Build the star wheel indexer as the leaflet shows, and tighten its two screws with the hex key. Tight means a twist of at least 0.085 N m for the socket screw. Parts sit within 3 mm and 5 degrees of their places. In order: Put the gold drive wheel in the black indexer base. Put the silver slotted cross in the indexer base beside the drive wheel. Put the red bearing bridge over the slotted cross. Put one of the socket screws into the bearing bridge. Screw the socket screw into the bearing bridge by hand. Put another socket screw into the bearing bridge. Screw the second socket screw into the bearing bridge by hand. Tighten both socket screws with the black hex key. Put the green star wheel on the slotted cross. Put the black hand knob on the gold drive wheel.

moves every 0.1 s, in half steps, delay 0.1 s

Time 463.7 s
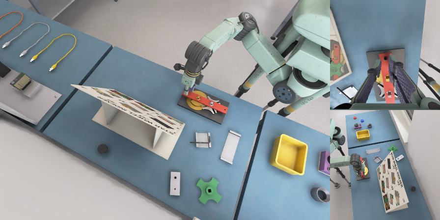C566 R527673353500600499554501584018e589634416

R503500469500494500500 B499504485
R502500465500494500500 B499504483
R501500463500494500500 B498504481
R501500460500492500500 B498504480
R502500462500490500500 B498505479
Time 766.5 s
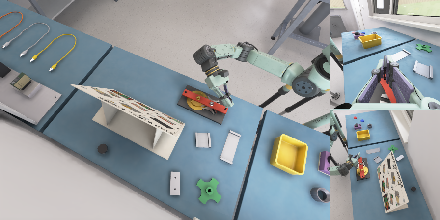C566 R572665331547535419413500450004e614682423

R502504499500506500500
R502504499502506499500e511496509
R502504499502506499500
R502504499502506499500
R502504499502506499500
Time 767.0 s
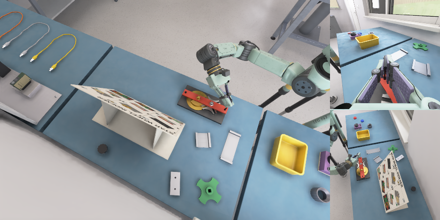C566 R572665331541535416410500456004e617682425

R502504499502508499500
R502506499500508500500
R502504499502508499500
R502504499502506499500
R502504499502504499500
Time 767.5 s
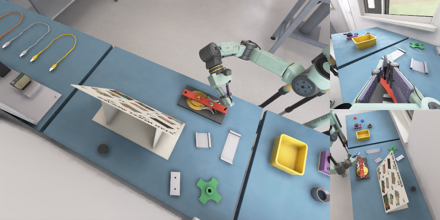C566 R572665332536536414408500461004e620683427

R502504499502504499500
hold
hold
R500504497502502499500
R500504497502504499500
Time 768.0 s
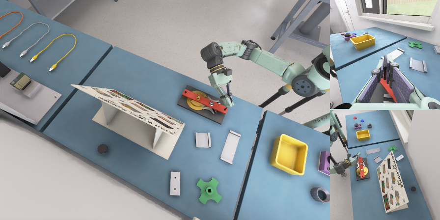C566 R572665331534536413407500464004e620683428

hold
hold
R502504499500504500500
hold
hold
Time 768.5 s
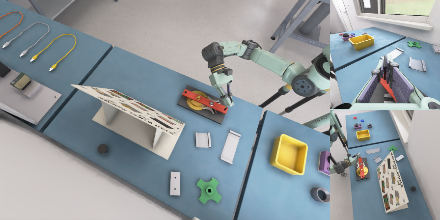C566 R572665332532536412406499466004e622684428

R500504497500504497500
R500504497500506497500
R502504499502506499500
hold
R502504499502504499500
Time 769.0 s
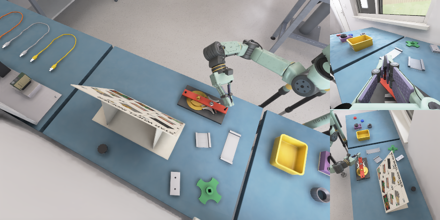C566 R572665332529536411405500469004e623684429

hold
R500504497502504499500
hold
R502504499500504500500
R502504499500506500500
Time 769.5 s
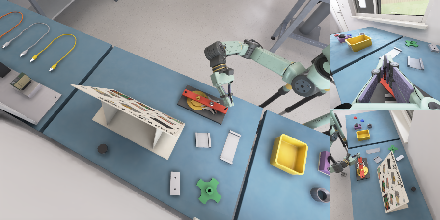C566 R572665332526536410404500472004e624684430

R502506499502506499500
R500506497502504499500
hold
R502506499502504499500
hold
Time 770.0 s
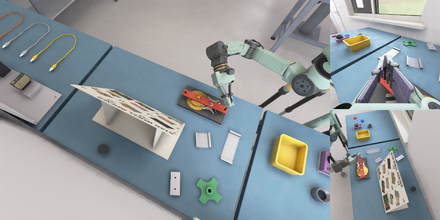C566 R572665332523536410403500475004e626685431

hold
R500506497502504499500
R502506499502506499500
R502506499502506499500
R502504499502506499500
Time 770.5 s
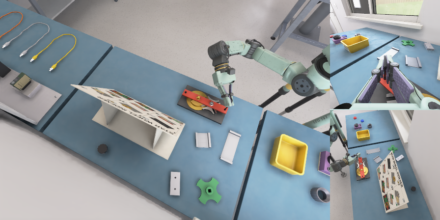C566 R573665332520536409402500478004e628685431

R502504499502508499500
R502504499502508499500
R502504499502508499500
R502504499502508499500
R503504500502508499500
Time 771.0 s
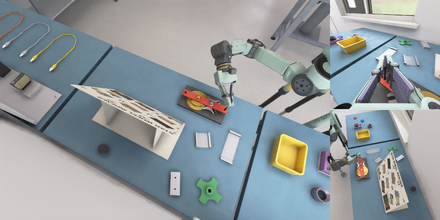C566 R573665332514536408401500485004e631686433

R503504500502506499500
R502504499502506499500
R502504499502508499500
hold
R502504499502504499500
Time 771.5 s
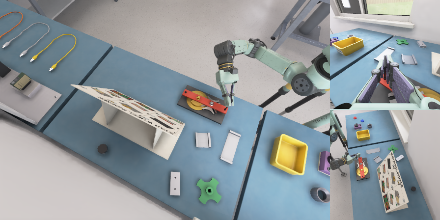C566 R573665332509536407400499491004e633686434

hold
hold
hold
hold
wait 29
R502504499500498497500
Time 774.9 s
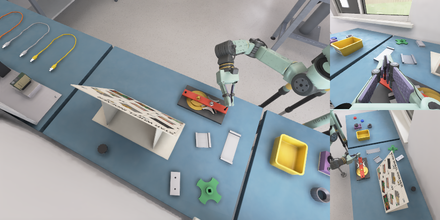C566 R573665332508536407400500491004e634686434

R502504499502496499500
R502504499502494499500
R500504497502490499500
R500504497502488499500
R500502497502488499500
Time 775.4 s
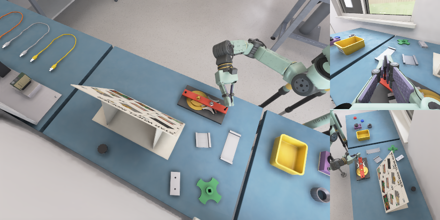C566 R573665332514536408401500485004e630685433

R500500497500490500500
R499498498
R500496500499496498500
R502492499
R502492499
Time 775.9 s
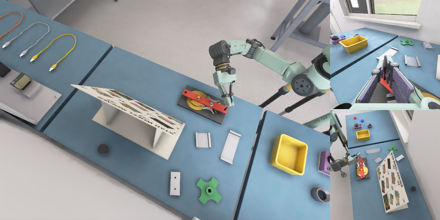C566 R572664331519536409402500479004e628685431

R502494499
R500496500
R500496500
R498488501
R494482502500502500500
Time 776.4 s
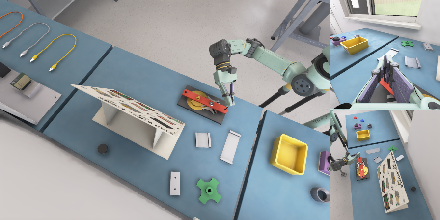C566 R572662331519536409402500480004e627683431

R487480506500506500500
R479482509500510500500
R469488516500512500500e505482509
R460494520500514500500
R451496525500516500500
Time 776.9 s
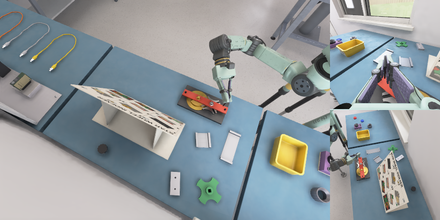C566 R566658335511536407401501488004e627679433

R445496528500518500500
R442498530501516502500
R443498532501516502500
R443498532500516500500
R446500529500516500500
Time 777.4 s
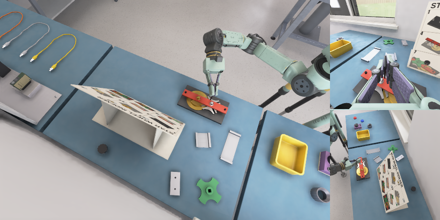C566 R551658343498536407400501503004e626677433

R445500528500514500500
R443500529500514500500
R443502532500514500500
R445504530501514502500
R451504525501514502500
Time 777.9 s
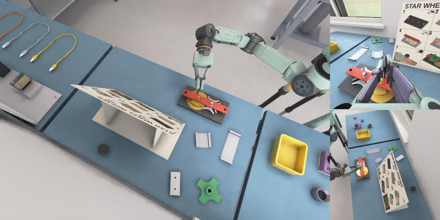C566 R536658351486536408401500515004e622674431

R457506523500514500500
R464512519500512500500
R473516515500510500500
R484520508
R491520505500504500500
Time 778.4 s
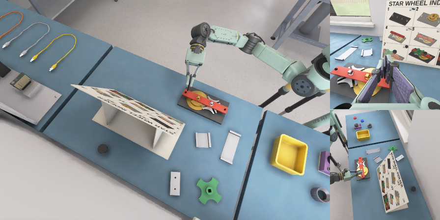C566 R527661355478536410403500524004e622675431

R496514501
hold
hold
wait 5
R498502501
R497506500
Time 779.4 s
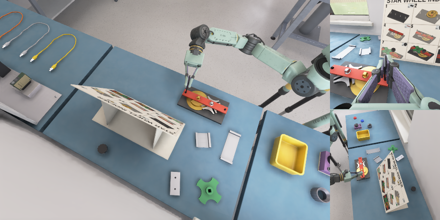C566 R526663355477536410403500525004e622676431

hold
R499504498
hold
R500502500500502500500
R500502500
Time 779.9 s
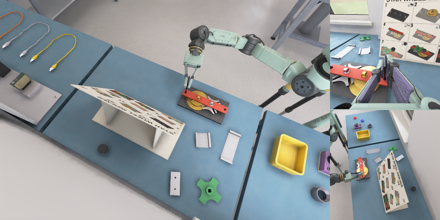C566 R526664355477536410403500525004e622676431

hold
R500502500
hold
R500504500500502500500
hold
R500502500
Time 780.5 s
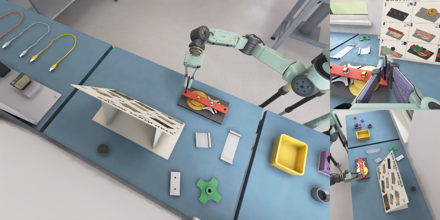C566 R526665355475537410404500527004e623677431

R500502500
hold
R500504500
R500504500500502500500
hold
hold
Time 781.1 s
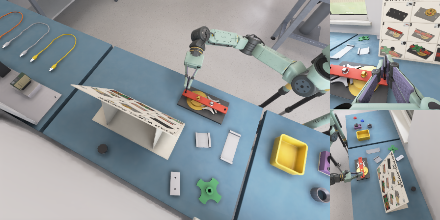C566 R526665355474536410404500528004e623677431

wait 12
R500504500500502500500
R500504500500504500500
R502504499502508499500
R500504500502508499500
R502504499502508499500
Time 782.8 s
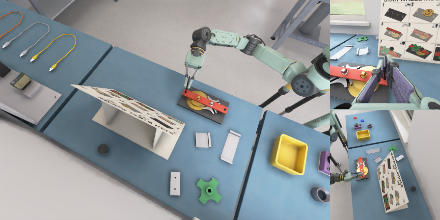C566 R526665355470536412405500532004e625678432

R500504500502508499500e515492511
R500502497502508499500
R502502499502510499500
R502504499502510499500
R500504500500508500500
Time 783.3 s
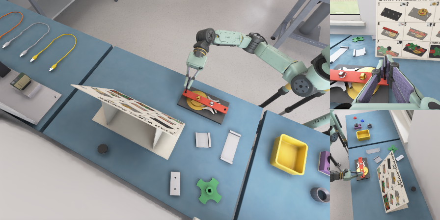C566 R526665355463536415408500540004e629677435

R500504500499508498500
R499504498500508497500
R500504497502508499500
R500504497502508499500
R502504499500508500500
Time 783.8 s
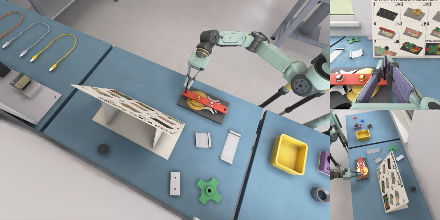C566 R526665355456536418412500547004e632676436

R502504499500508500500
R500504497500508497500
R500504497500508497500
R500504497502508499500
R500504497500508500500
